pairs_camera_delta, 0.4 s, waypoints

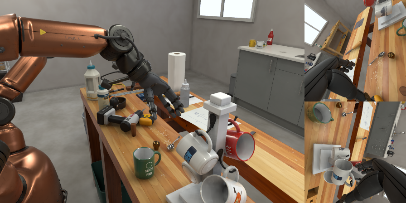R 34 35 594, 36 90 -24, 60 -2 80, 81, tips 13 -10 103, 18 89 104, 3 89 105, -11 90 102. L -47 -55 1069, 1 92 39, -97 -9 24, 81, tips 13 10 103, 18 -89 104, 3 -89 105, -11 -90 102. Camera 597, -1 -92 -39

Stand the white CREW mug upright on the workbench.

R: position x=+20 y=+16 z=+39 rotation rx=-13.9 ry=-8.4 rz=-7.6 grip=-10 thumb thumb_x=+0 thumb_y=+12 thumb_z=+1 index index_x=+0 index_y=-11 index_z=+1 middle middle_x=+0 middle_y=-8 middle_z=+0 ring ring_x=+0 ring_y=-9 ring_z=+0 | L: position x=+0 y=-1 z=+0 rotation rx=+0.0 ry=+0.0 rz=+0.1
